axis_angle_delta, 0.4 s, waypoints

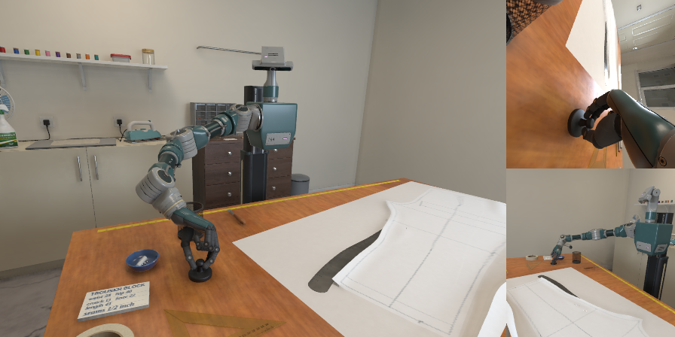R 614 -514 794, 50 -13 -86, 25 97 0, 14, tips 15 30 124, 23 60 125, 6 58 126, -10 40 66, -21 39 60. Camera 1180 -672 1182, -86 45 -25, 46 89 3

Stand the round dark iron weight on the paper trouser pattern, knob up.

position: 0.0 0.0 0.2; rotation: -0.18 0.05 -0.98 0.4; gripper: 0.0; thumb: 0.0 0.4 0.0; index: 0.0 -0.4 0.0; middle: 0.0 -0.2 -0.1; ring: 0.0 0.0 0.0; little: 0.0 0.0 0.0
